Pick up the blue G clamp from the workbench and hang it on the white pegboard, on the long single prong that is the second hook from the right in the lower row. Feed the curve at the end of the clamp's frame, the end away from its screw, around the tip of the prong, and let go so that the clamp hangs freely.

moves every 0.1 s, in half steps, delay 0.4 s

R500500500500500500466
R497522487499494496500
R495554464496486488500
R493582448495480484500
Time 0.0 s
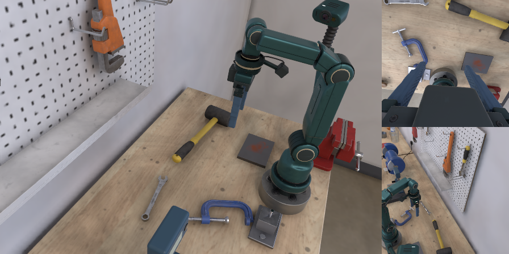C539 R541624417501600499535501594080

R490594445495478484500
R491596446496478485500
R498596448496478485500
R503596448496478488500
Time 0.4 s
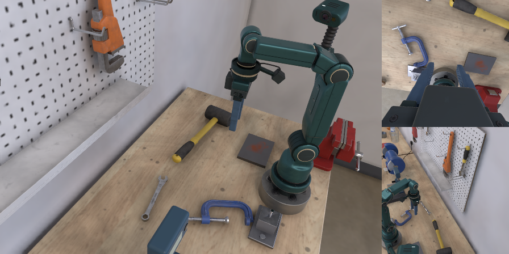C539 R540632412507600498528500596046

R501596449497478490500
R501598449498480491500
R501598449498480494500
R502590450498482497500
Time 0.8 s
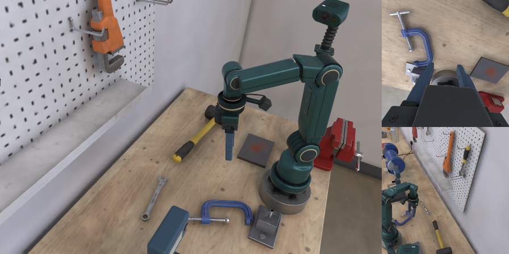C539 R540650403517599497515500599046

R501576456499484498500
R500552470498488501500
R501526484498494501500
R501508494
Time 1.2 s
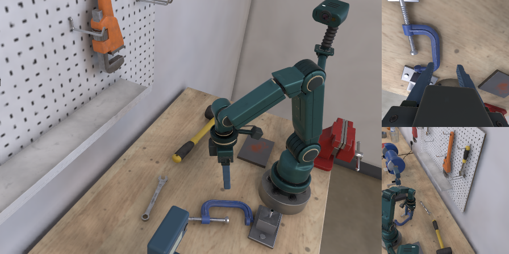C539 R540667393522598499502500600046

hold
hold
R500502500
R503520500
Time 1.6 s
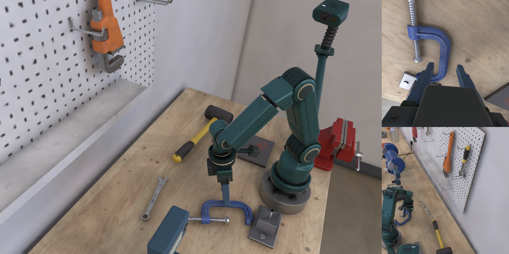C539 R540674389522598500497501600046

R506538498
R506544498
R503536498
R499524498
R499514498
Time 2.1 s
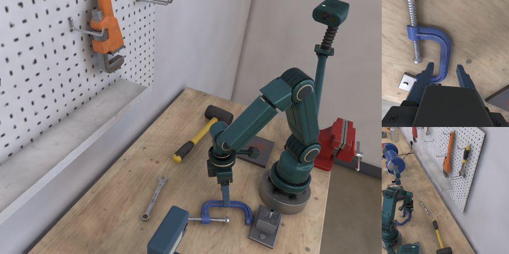C539 R541678389522598500497501600046

hold
hold
hold
R500500500500500500460
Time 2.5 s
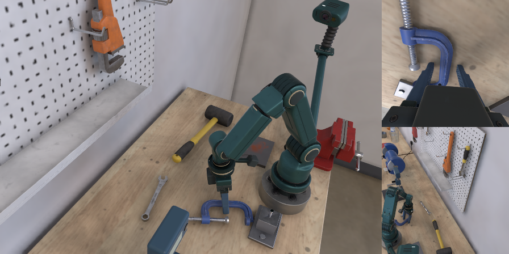C539 R541683389522598500497501600046

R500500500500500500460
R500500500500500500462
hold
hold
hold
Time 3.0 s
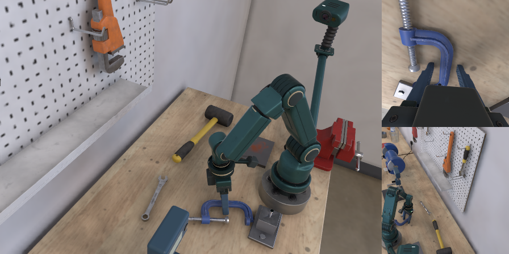C539 R541683389522598500497501600021

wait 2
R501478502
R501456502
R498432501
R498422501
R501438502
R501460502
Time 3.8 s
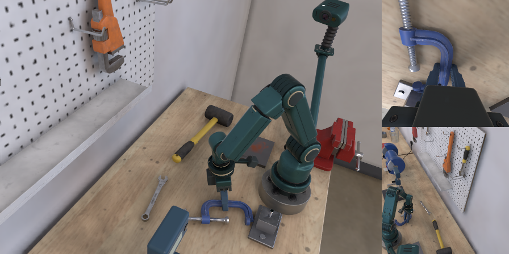C539 R541680389522598500497501600022

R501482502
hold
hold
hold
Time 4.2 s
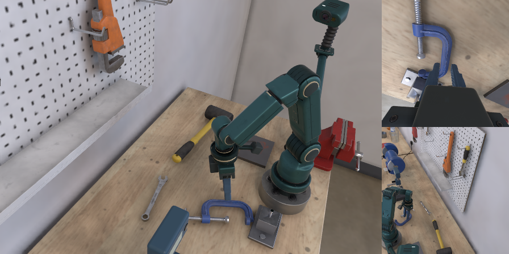C539 R541669389522598500497501600022

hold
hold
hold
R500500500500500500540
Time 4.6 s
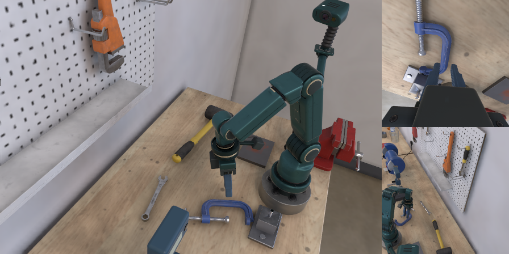C539 R541667389522598500497501600022

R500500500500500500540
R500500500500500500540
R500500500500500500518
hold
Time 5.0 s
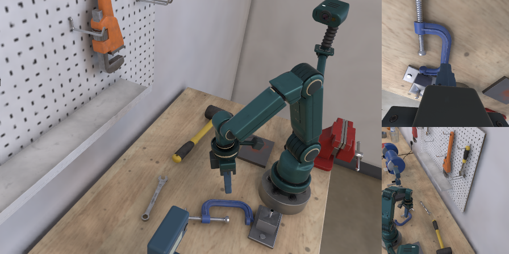C539 R541667389522598500497501600000

hold
R501512502500502500500
R502532503500504500500
R504550505
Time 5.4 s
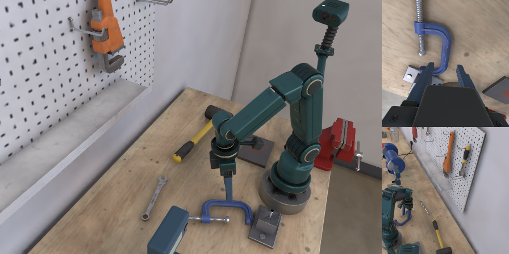C539 R541667389522598500497501600046

R504558502
R503556500500502500500
R503550498
R502538499
R499522498
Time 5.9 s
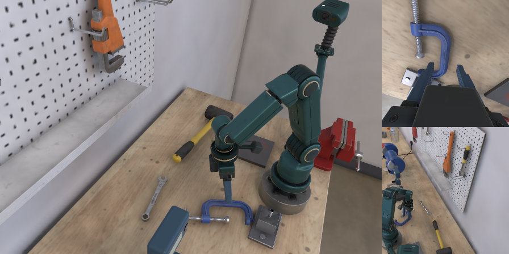C539 R541674390522598500498501600046

R497510500
hold
hold
hold
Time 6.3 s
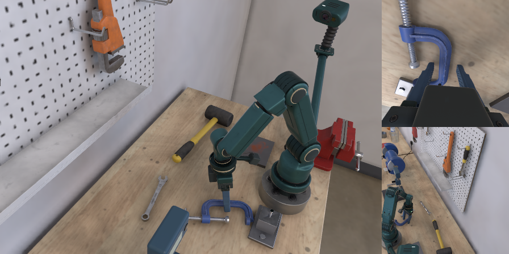C539 R542682390522597499499501600046

R500500500500500500460
R500500500500500500460
R500500500500500500460
hold
hold
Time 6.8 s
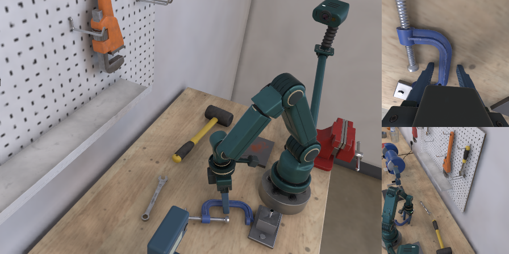C539 R541683390522598499499501600046

hold
R500478500
R500456500
R499434498
R500426500
R502438499
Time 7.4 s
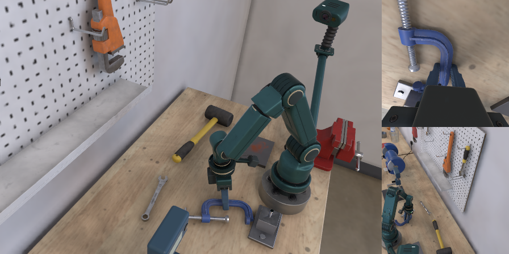C539 R542683390522598499499501600021

R502458499
R500478500
hold
hold
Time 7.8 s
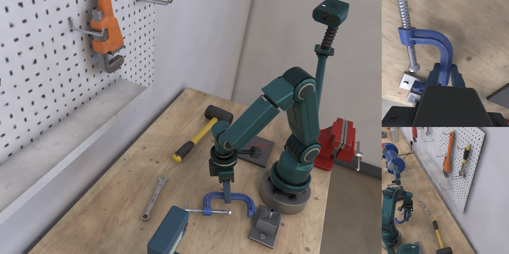C539 R541672390522598500499501600021

hold
R483480508506484505500
R465462517515470509500
R446444529524454512500
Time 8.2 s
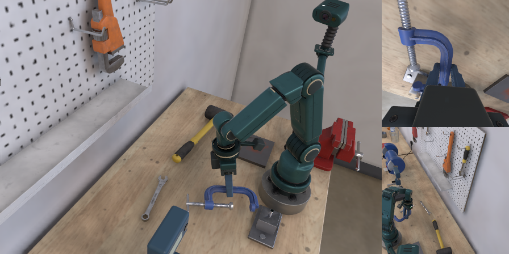C539 R542668390522597500499500600021

R440436536530448512500
R436432539534444514500
R436430534535444513500
R433426531538446514500
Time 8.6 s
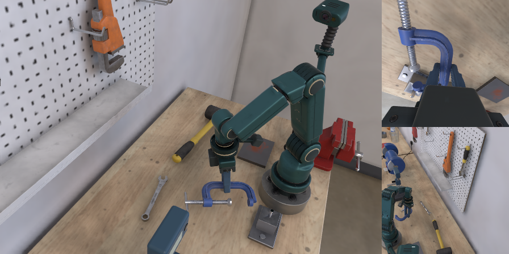C539 R537663393518598511484492598021

R432422530540446512500
R431420528543448513500
R431420525544448511500
R430416521546450510500
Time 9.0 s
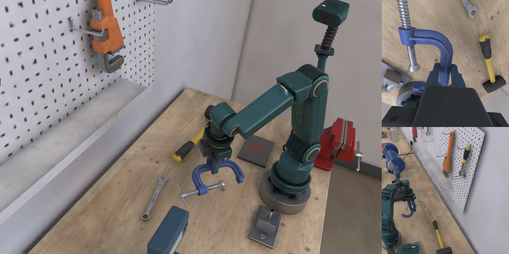C539 R525650399501593536453469582021

R432412517547452509500
R436410512549454508500
R438408508550456507500
R439408499553458507500
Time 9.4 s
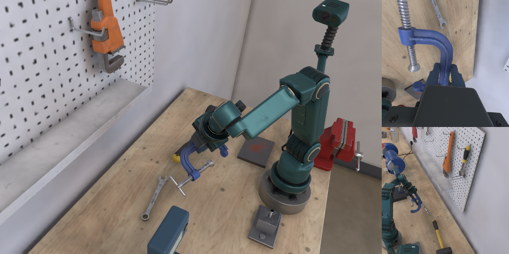C539 R510634405477577560432443546021

R441406492555460506500
R442404484556460505500
R443400478558462503500
R442400471559464505500
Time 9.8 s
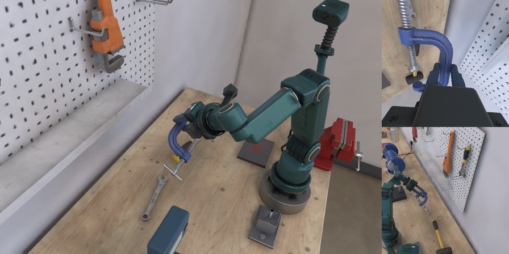C539 R500619406458557571427433511021

R443402465559466505500
R446406456561466504500
R447408450561468504500
R445410444561468504500
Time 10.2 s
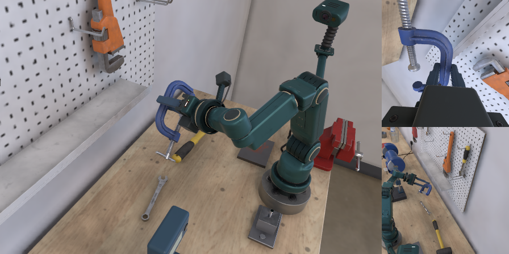C539 R490602402440529574431435469021

R443412443560466502500
R443414443561464501500
R443418445559464498500
R452430454549470498500
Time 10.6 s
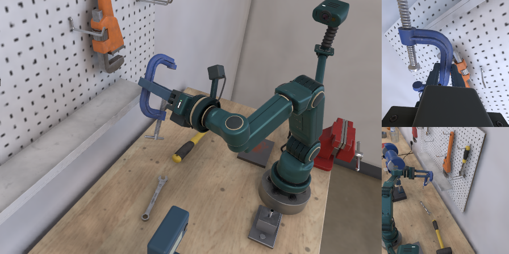C539 R480585394425501566442452434021

R462446464538476496500
R479468479522486499500
R491484492510492500500
hold
